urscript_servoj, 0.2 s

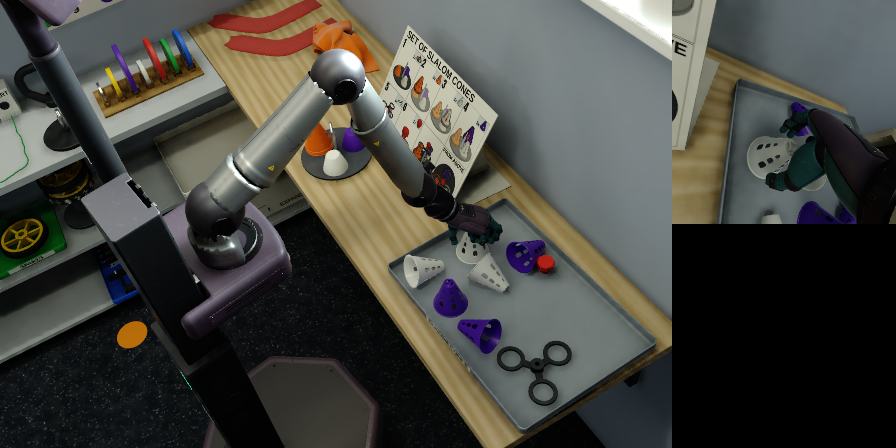R joints 15 56 -7 104 19 -16 -2, 546 -197 57, -1 0 -100, 81 -58 -1, 67, tips 15 5 124, 24 88 126, 6 88 126, -10 40 66, -21 39 60. Torso joints 784. Base. Camera -191 -992 1434, 29 58 -76, 79 -60 -16
servoj([0.2617, 0.9830, -0.1188, 1.8148, 0.3363, -0.2809, -0.0292])
rq_move(76)
set_thumb([0.015, 0.005, 0.124])
set_index([0.024, 0.088, 0.126])
set_middle([0.006, 0.088, 0.126])
set_ring([-0.010, 0.040, 0.066])
set_little([-0.021, 0.039, 0.060])
set_torso([0.784])
set_base([0.000, 0.000, 0.0000])

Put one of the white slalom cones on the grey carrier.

rq_move(91)
set_thumb([0.015, 0.010, 0.124])
set_index([0.024, 0.084, 0.126])
set_middle([0.006, 0.083, 0.126])
